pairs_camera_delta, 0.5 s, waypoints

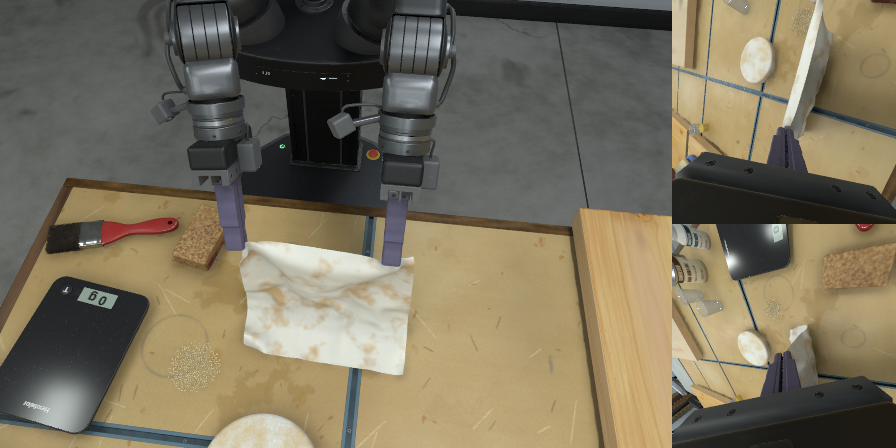R -135 21 727, 6 91 40, 14 -41 90, 2. L 74 40 713, -6 91 40, 11 -40 91, 2. Camera 1679, 0 -56 -83

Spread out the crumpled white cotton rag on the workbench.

R: position x=+10 y=-5 z=+108 rotation rx=+0.5 ry=-3.7 rz=+4.3 grip=+1 | L: position x=+8 y=-5 z=+107 rotation rx=+0.3 ry=+0.1 rz=+0.0 grip=-2
